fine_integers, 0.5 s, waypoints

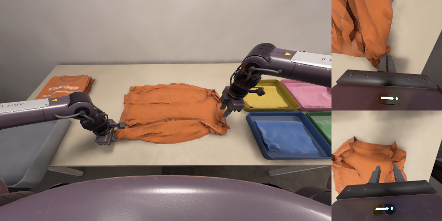R 459 -302 112, 0 0 -100, -100 0 0, 36. L 355 260 14, 3 0 -100, -100 0 -3, 3. Base. Head 0 55. Camera 123 -16 603, 57 1 -82, 0 -100 -1
45920,-30152,11248,22209,-22167,11,3604,35477,25995,1442,-22024,22093,-252,312,0,0,0,-3,9607

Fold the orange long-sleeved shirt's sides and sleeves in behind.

46047,-30104,11189,22201,-22159,3,3602,35239,26387,1344,-22152,22219,-38,564,0,-1,0,-1,9607
